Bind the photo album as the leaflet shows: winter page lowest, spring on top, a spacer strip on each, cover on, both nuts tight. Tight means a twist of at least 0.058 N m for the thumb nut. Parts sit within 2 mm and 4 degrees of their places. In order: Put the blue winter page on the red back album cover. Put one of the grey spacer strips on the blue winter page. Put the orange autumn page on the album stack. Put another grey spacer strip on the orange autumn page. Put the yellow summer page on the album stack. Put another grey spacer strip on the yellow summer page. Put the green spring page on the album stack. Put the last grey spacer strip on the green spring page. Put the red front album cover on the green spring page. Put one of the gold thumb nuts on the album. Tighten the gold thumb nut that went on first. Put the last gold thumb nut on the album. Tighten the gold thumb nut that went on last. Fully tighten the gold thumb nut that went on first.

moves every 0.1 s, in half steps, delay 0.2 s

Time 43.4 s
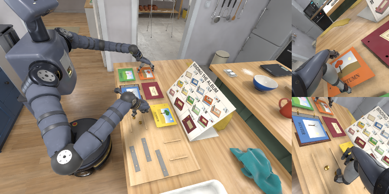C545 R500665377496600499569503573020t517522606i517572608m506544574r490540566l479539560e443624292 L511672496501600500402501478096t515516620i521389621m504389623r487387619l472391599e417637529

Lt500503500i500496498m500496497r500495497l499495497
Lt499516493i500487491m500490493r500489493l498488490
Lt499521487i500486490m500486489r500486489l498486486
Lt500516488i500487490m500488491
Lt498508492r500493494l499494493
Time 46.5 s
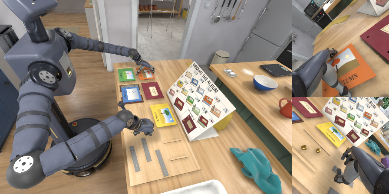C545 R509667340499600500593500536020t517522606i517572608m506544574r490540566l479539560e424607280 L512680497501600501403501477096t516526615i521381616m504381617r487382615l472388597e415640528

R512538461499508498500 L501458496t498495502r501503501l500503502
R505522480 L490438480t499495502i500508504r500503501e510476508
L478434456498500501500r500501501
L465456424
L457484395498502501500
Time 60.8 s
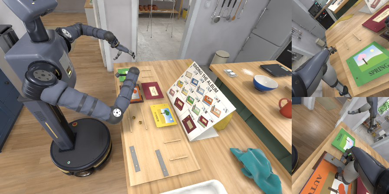C545 R480678453499600501479499598010t517529607i518563608m507544566r490542559l479541554e469643354 L466658512501600500402501478096t515535607i521371608m505370609r487370605l470376584e373615549

hold
Rt499501499i500497499
Rt500499500i500501500
Rt500498500i500502500
Rt500497500i500503500
Rt499493502i499508500m500500502r500500502l500500502
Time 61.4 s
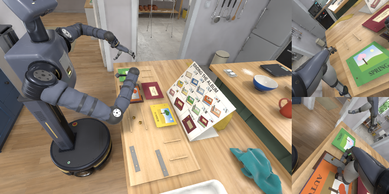C545 R480678453499600501479499598011t517528607i518564608m507544566r490542559l479541554e469643354 L466658512501600500402501478096t515535607i521371608m505370609r487370605l470376584e373615549

Rt500495500m500500505r500498503l500498503
Ri499505499m500500506r500498504
Rm500500505r500498503l501498503
Rm500500503r500500502l501500502
Rm500500502r500500502
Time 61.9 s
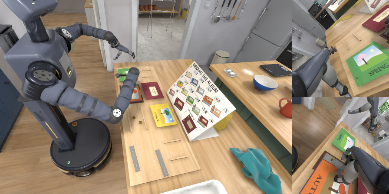C545 R480678453499600501479499598021t517522607i517572608m507544572r490539563l478539557e469643354 L466658512501600500402501478096t515535607i521371608m505370609r487370605l470376584e373615549

R500486500r500500502l500500501
R500464500r500500502l500500502
R511446489500506500500
R527440468500516500500r500501501
R550454441500532500500
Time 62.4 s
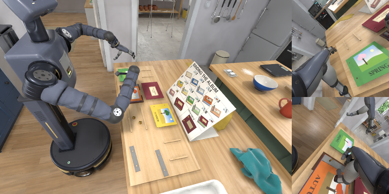C545 R481672452499600501480499598021t517522607i517572607m506544574r490540565l479539559e471641354 L466658512501600500402501478096t515535607i521371608m505370609r487370605l470376584e373615549

R571478419500548500500
R580496410500560500500
R576502413500564500500
R569502419500564500500
R567500424498564501500
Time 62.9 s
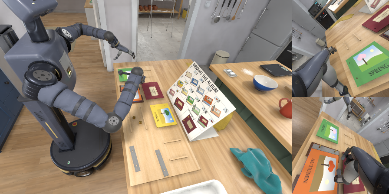C545 R497666435500600501519499598021t517522607i517572607m506544574r490540566l479539560e470638340 L466658512501600500402501478096t515535607i521371608m505370609r487370605l470376584e373614549

R565500427498566501500
R563502427499566498500
R565502427499564498500
R568502422498564501500e494492477
R573500418498562501500e497488482
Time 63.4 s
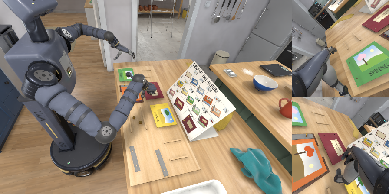C545 R517666413500600501575499566021t517522607i517572607m506544574r490540566l479539560e465638325 L466658512501600500402501478096t515535607i521371608m505370609r487370605l470376584e373614549

R577498415499558498500
R569504424499546498500
R557516433498532501500
R544522447498518501500
R533520460
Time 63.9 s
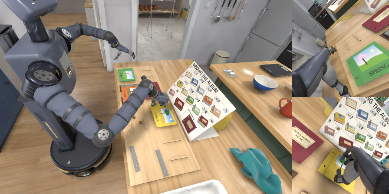C545 R535667392500600500597500525021t517522607i517572607m506544574r490540566l479539560e464636322 L466658512501600500402501478096t515535607i521371608m505370609r487370605l470376584e373614549

R520514476
hold
hold
hold
Rt500499502i500503502m500500502
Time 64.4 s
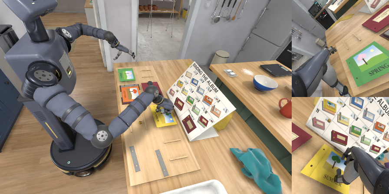C545 R540670386500600500598500522021t517522607i517572607m506544574r490540566l479539560e463636321 L466658512501600500402501478096t515535607i521371608m505370609r487370605l470376584e373614549

Rt500488511i499517507m499504512r500500503l501500502
Rt500470514i501537507m497530536r498510530l500501518
Rt499454505i503547500m497560539r496548549l496524542
Rt498454490i505540493m499574523r496583536l490564537
Rt497469487i504523492m500563500r496574513l490580510
